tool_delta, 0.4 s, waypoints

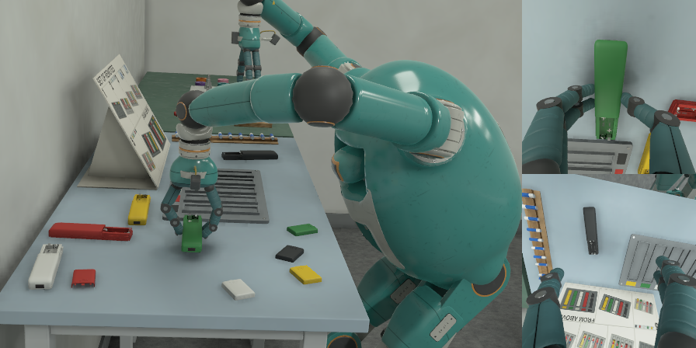R -21 307 1851, 0 100 0, 27 0 -96, 126, tips 0 -75 146, 12 74 147, -12 74 147. L -106 499 1260, 0 100 0, -100 0 -8, 33, tips 0 24 145, 12 -26 146, -12 -26 146. Base. Camera 537, 2 29 96, 100 -6 0

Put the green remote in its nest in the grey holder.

R500500500 L416488457501500539485t500485495i500513497m500513497
